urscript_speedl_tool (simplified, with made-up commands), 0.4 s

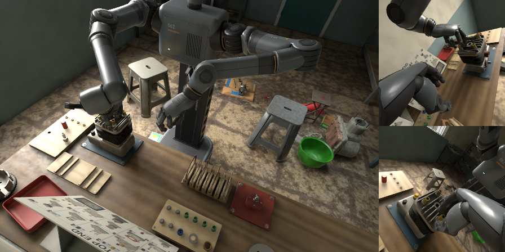R -240 630 603, -1 100 1, 8 -1 100, 21, tips 17 28 124, 25 66 125, 6 66 124, -13 41 66. L -11 589 569, 0 100 0, 87 0 50, 47, tips 17 -15 124, 26 -78 125, 6 -78 125, -13 -40 66. Base. Camera 832, 7 72 69, 100 -9 0

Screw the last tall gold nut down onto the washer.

right: speedl(in_tool([-0.005, 0.005, 0.000, 0.25, -0.04, -0.41]), a=5)
right: rq_move(198)
right: set_thumb([0.000, 0.000, 0.000])
right: set_index([0.000, -0.003, 0.000])
right: set_middle([0.000, 0.000, 0.000])
right: set_ring([0.000, 0.000, 0.000])
left: speedl(in_tool([0.000, 0.000, 0.000, 0.00, 0.00, 0.00]), a=5)
left: rq_move(129)
left: set_thumb([0.000, 0.000, 0.000])
left: set_index([0.000, 0.000, 0.000])
left: set_middle([0.000, 0.000, 0.000])
left: set_ring([0.000, 0.000, 0.000])
set_base([0.000, 0.000, 0.000])
